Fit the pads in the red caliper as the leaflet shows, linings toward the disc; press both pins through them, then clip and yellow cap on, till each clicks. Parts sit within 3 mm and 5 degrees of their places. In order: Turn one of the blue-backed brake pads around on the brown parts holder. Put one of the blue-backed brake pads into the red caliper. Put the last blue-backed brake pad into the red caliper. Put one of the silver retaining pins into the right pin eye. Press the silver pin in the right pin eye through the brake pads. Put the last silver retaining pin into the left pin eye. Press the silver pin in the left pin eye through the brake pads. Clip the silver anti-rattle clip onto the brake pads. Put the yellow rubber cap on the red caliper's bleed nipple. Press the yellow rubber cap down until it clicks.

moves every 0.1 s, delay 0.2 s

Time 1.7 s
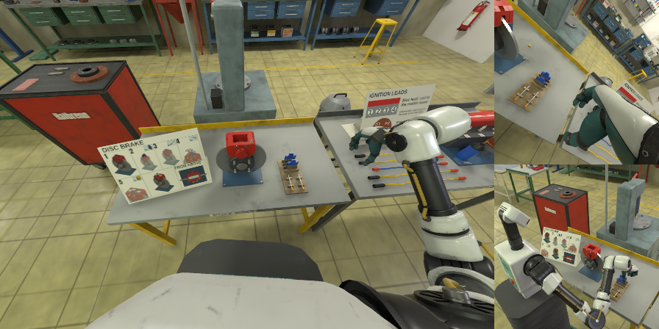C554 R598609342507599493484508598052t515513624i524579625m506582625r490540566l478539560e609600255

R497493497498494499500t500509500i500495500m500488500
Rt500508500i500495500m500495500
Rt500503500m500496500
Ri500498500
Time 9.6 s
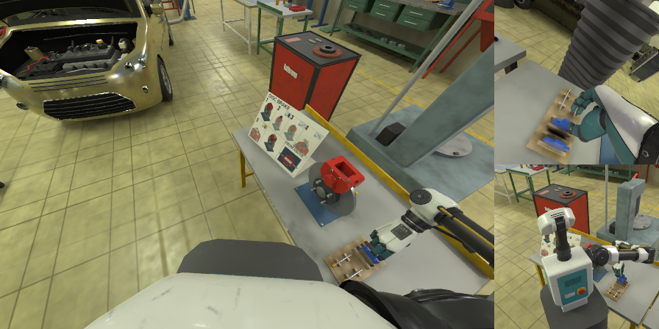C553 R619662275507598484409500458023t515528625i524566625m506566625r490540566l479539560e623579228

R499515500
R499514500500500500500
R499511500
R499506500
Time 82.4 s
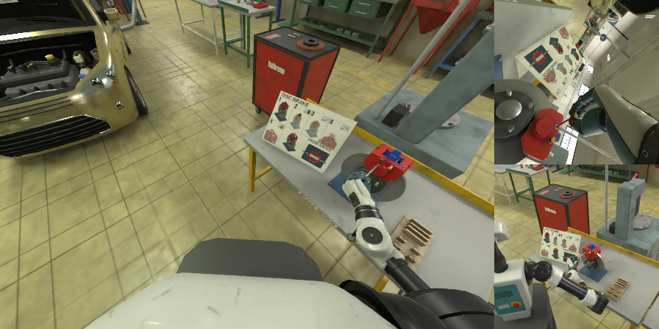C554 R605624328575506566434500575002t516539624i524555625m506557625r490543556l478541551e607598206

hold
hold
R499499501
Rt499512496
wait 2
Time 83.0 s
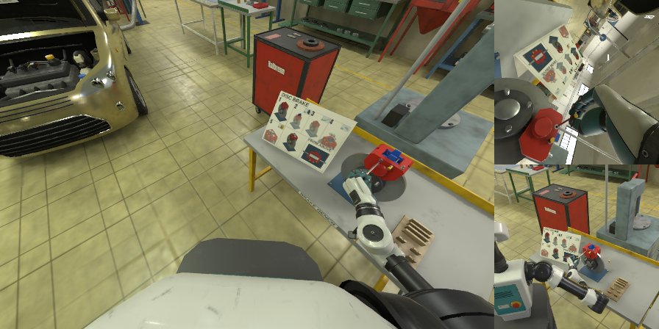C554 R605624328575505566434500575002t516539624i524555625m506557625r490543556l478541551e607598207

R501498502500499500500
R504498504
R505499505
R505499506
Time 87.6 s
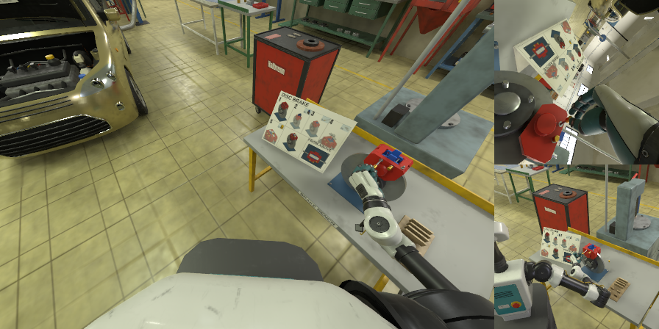C554 R612623334574505567433500575000t515540625i524554626m506553626r490540566l479539559e612595212

R499499501t501514494i498493497m499493496r500500497l500501498
R502499504t502521491i498490496m499490494l501500497
R506499507t502522490i497489495m499489494r500500497l501501497
R509498509i497490496r500500497l501501498
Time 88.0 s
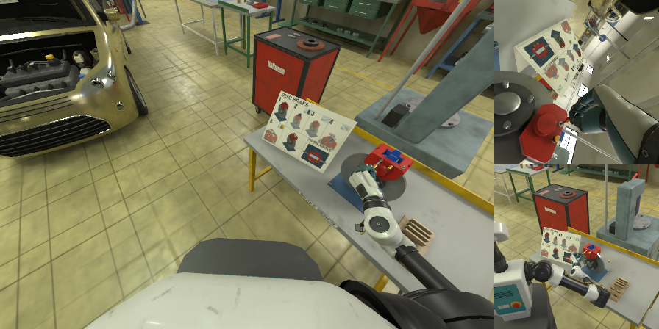C554 R613623335574505567433500575000t515545623i524551625m507550625r490540563l479539557e612595212

R512499511t501518492i497492496m498491496r500500497l500501498
R516499514t501517493i498492497m497493497r500500497l500500498
R517500515t501518492m498492496r500500497l500500498
R517500514t501518492i498490496l500501498
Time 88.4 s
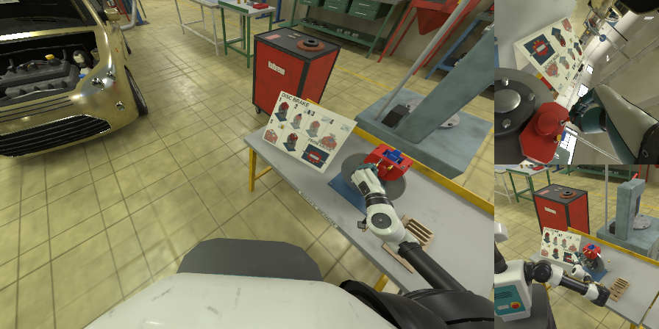C554 R617623338574505567433500574000t516545623i524551625m506549624r490540560l479540554e614594216

R515499513t501518492i497489495m499491495r500501498l500501498
R513499512t501519491
R512500512r500501499l500501499
R508500509r499501499
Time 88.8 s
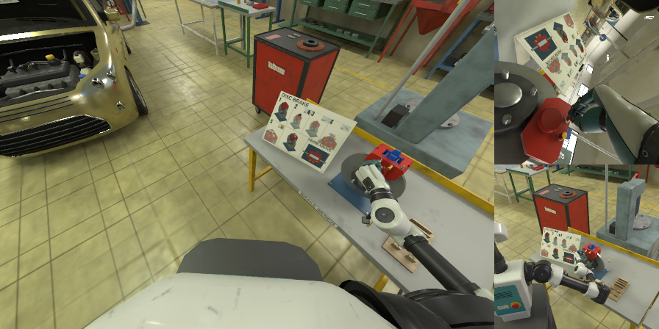C554 R622623342574505567433500574000t517546623i525551625m508549624r490541558l478541552e615594219

hold
Rr500501499
Rr500501499
hold
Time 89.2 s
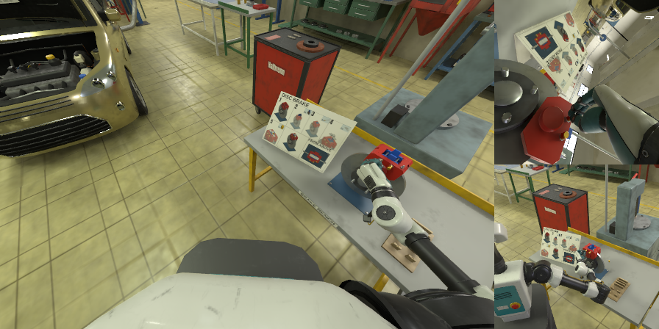C553 R623623343574505567433500574000t517546623i525551625m507549624r490543556l478542551e615594220

R503500504t501515493i497492496m498494496
R496500499t499499499i499503500m499505500r500499504l500499501
R487498494500501502500t499480502i500517501m501519502r500498508l500499504
R477493487501503505500t499473501i501519500m500521501r500499506l501498505
R474487486502506509500i500518500m499519501l500499503
R480484491502509513500i499509500m499510500r500500502l500500502
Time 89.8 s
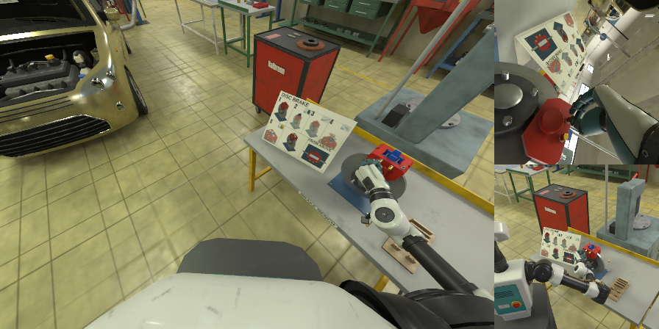C554 R617623338575507565435497576020t516530624i525565626m507565625r490541563l478540555e612595215

R487483499501511515500r500500502l500500502
R492485506500510515500r500500502
R495486512499509514500l500500502
R496485517499508513500r500499501
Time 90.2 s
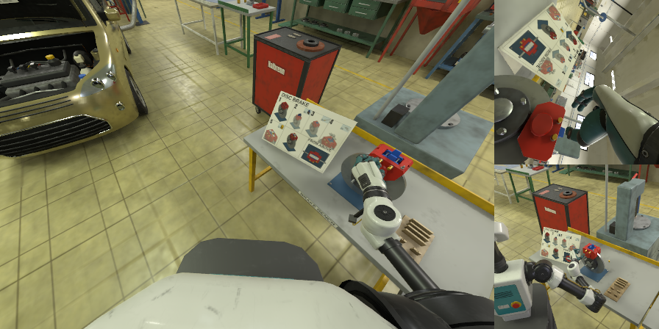C554 R613617337581522555447484584041t515519624i524574626m506575625r490541565l478540558e602607214

R496484522497507513500l501500501
R496483527494506513500
R496483527492504512500l501499500
R496486523492503510500l500499501
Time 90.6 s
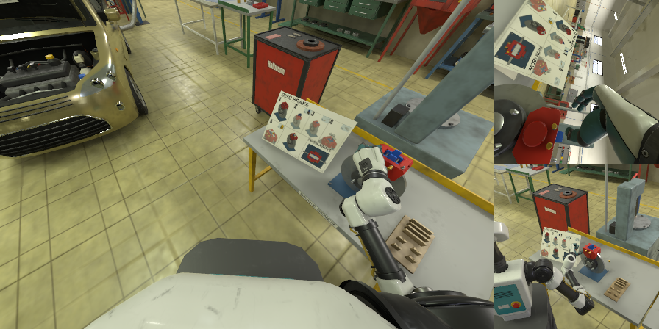C554 R612612344580540545460479589041t515518624i524574626m506575625r490540566l479540559e588621227

R497490515494501506500
hold
hold
hold
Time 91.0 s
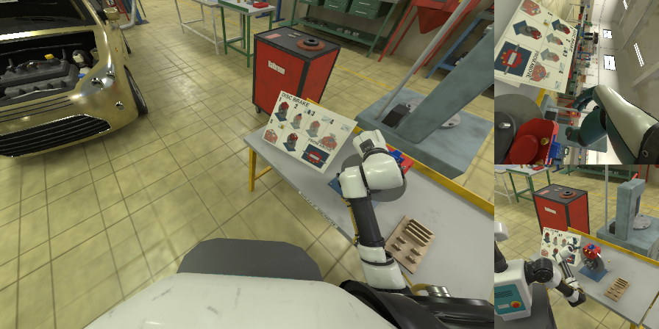C554 R611609350577551540464483592041t515518624i524574626m506575625r490540566l478539560e584624240

hold
hold
hold
B501500501
B506498505
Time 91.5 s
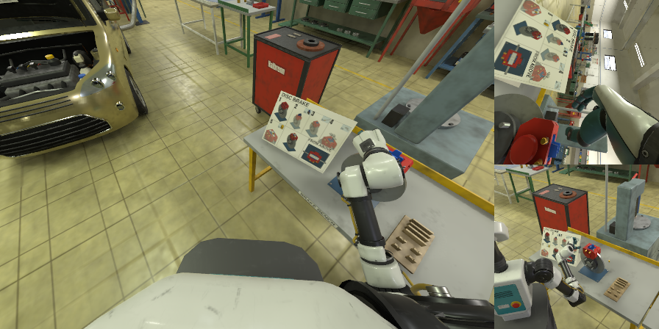C554 R611609350577550540464483592041t515518624i524574626m506575625r490540566l478539560e584624240

B512495511
R500500503 B518493517
B524491522
B531488528
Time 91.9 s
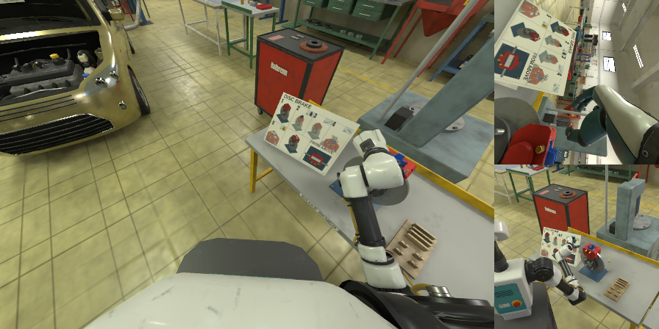C554 R611609351577550540464483592041t515518624i524574626m506575625r490540566l478539560e584624242

B536487533
B540486536
B544484540
B547483544
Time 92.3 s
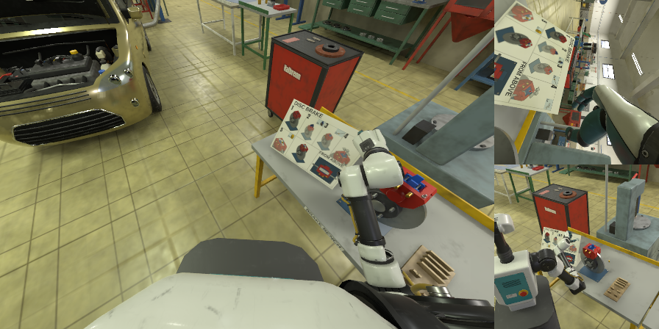C554 R611609351577550540464483592041t515518624i524574626m506575625r490540566l478539560e583624241

B550482546
B553481548
B554481549
B555481550
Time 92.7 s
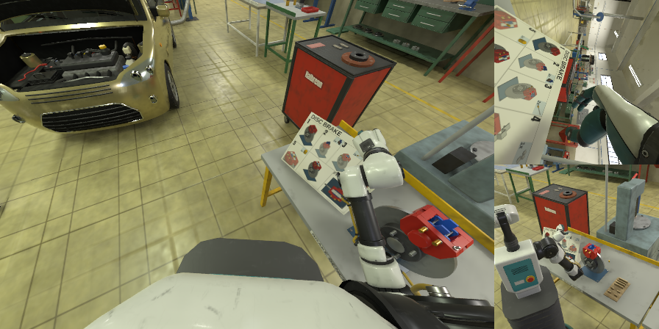C554 R611609351577550540464483592041t515518624i524574626m506575625r490540566l478539560e583624241

B554481549
B553482548
B550483546
B547483543
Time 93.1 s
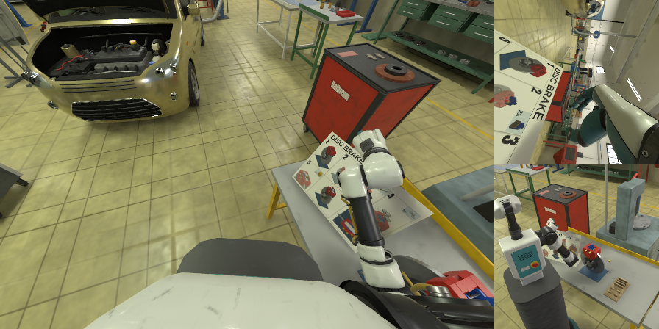C554 R610609350577551540464483592041t515518624i524574626m506575625r490540566l478539560e583624240

B544484540
B540485537
B535487533
B530489527
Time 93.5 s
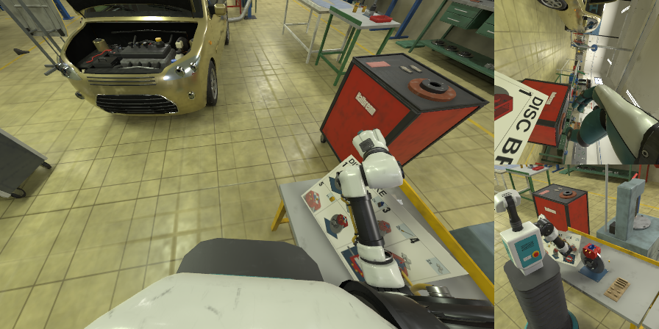C554 R610609350577551540464483592041t515518624i524574626m506575625r490540566l478539560e583624240

B524491522
B518493517
B512496511
hold
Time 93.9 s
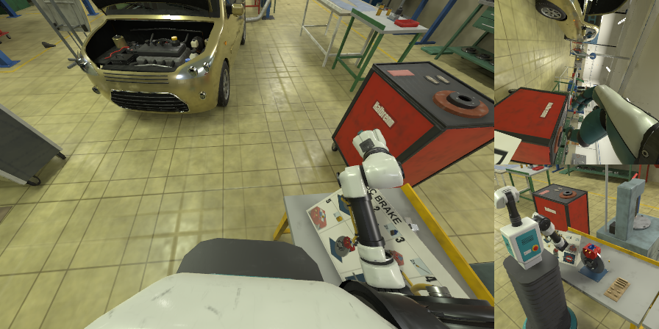C554 R610609350577551540464483592041t515518624i524574626m506575625r490540566l478539560e583624239

hold
hold
hold
hold
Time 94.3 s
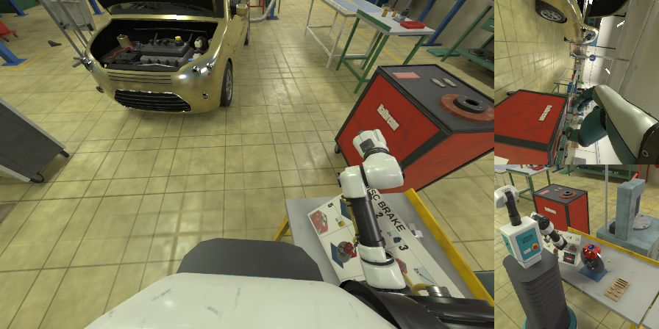C554 R611609350577550540464483592041t515518624i524574626m506575625r490540566l478539560e584624240

hold
hold
hold
hold
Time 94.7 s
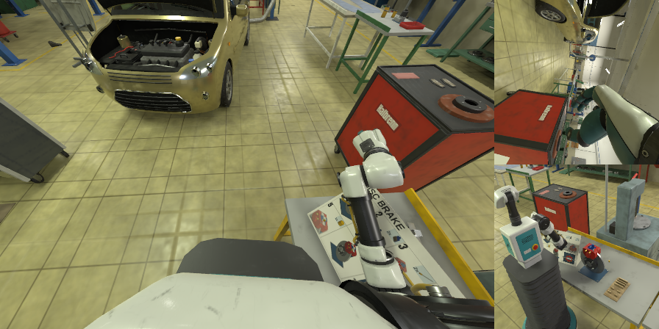C554 R611609350577551540464483592041t515518624i524574626m506575625r490540566l478539560e584624240

R499500500
R499506500e504506499
R499515500e504515499
R499523500e504522499
R499521500e505522499
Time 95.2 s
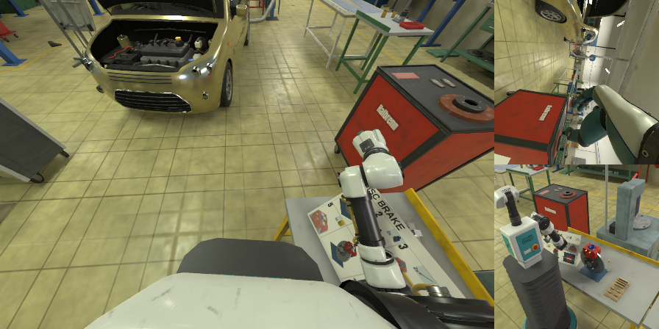C554 R611609350577550540464483592041t515518624i524574626m506575625r490540566l478539560e584625240

R499516500e506519500
R498508500e506511500
hold
hold
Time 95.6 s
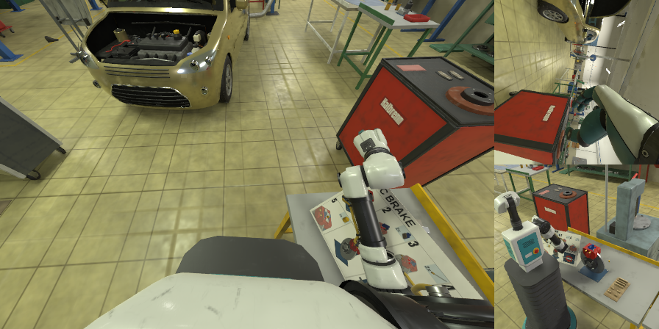C555 R611609349577551540464483592041t515518624i524574626m506575625r490540566l478539560e585624238

hold
hold
hold
R507499498500500502500
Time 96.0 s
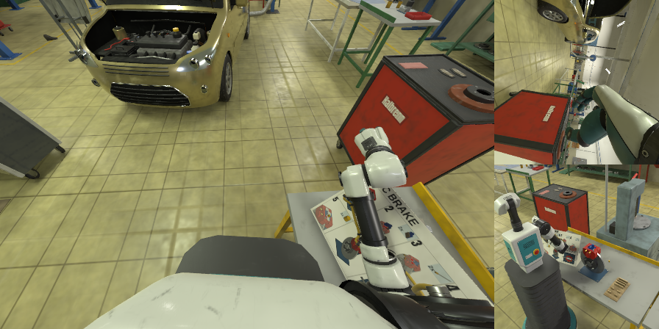C555 R611608349577550540464483592041t515518624i524574626m506575625r490540566l478539560e585623238

R515500496499501505500
R526503497497502510500
R533508500494503515500
R541515500490505519500
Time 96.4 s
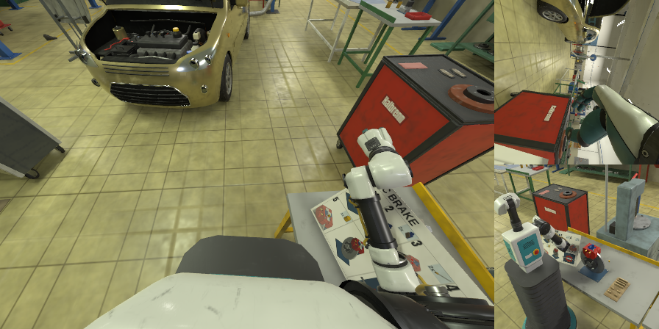C555 R615609348574554539465482592041t515518624i524574626m506575625r490540566l478539560e597615235

R545522497487508521500
R547526492485509521500
R546528486484509520500
R544529480485508519500
